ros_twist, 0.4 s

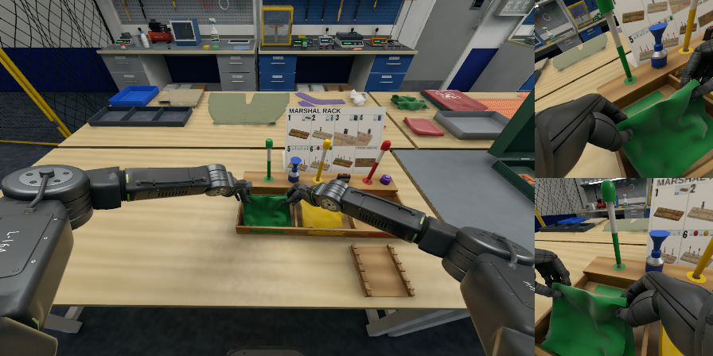R 564 -61 87, -8 68 -73, 99 -4 -14, 0, tips 13 35 104, 17 47 106, 3 48 105, -10 42 102, -23 44 92. L 566 66 89, -15 -31 -94, -99 4 14, 0, tips 14 -36 102, 18 -49 105, 3 -49 104, -11 -45 102, -24 -46 92. Base. Head 0 45. Camera 136 0 636, 70 0 -71, 0 -100 0

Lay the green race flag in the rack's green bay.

right_twist: {linear: {x: 0.023, y: 0.000, z: -0.010}, angular: {x: -0.11, y: 0.00, z: 0.02}}
right_gripper: {position: 0.000}
right_thumb: {thumb_x: 0.000, thumb_y: 0.000, thumb_z: 0.000}
right_index: {index_x: 0.000, index_y: 0.000, index_z: 0.000}
right_middle: {middle_x: 0.000, middle_y: 0.000, middle_z: 0.000}
right_ring: {ring_x: 0.000, ring_y: 0.000, ring_z: 0.000}
right_little: {little_x: 0.000, little_y: 0.000, little_z: 0.000}
left_twist: {linear: {x: 0.020, y: 0.002, z: -0.009}, angular: {x: 0.02, y: -0.01, z: 0.00}}
left_gripper: {position: 0.000}
left_thumb: {thumb_x: 0.000, thumb_y: 0.000, thumb_z: 0.000}
left_index: {index_x: 0.000, index_y: 0.000, index_z: 0.000}
left_middle: {middle_x: 0.000, middle_y: 0.000, middle_z: 0.000}
left_ring: {ring_x: 0.000, ring_y: 0.000, ring_z: 0.000}
left_little: {little_x: 0.000, little_y: 0.000, little_z: 0.000}
cmd_vel: {linear: {x: 0.000, y: 0.000}, angular: {z: 0.000}}
head: {pan: 0.00, tilt: 0.00}
